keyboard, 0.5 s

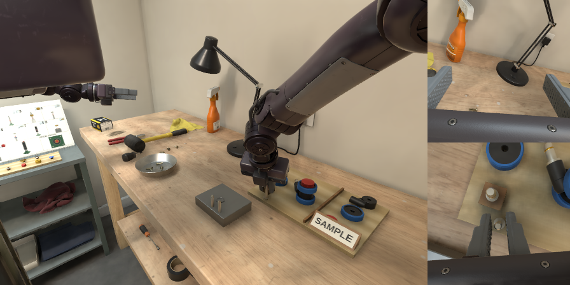R 140 366 538, 21 89 40, 89 0 -46, 17. L -316 171 891, 93 16 32, 36 -32 -88, 110. Base. Camera 415, -1 39 92, 100 2 0

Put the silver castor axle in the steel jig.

R> a3 r11 s1 x16
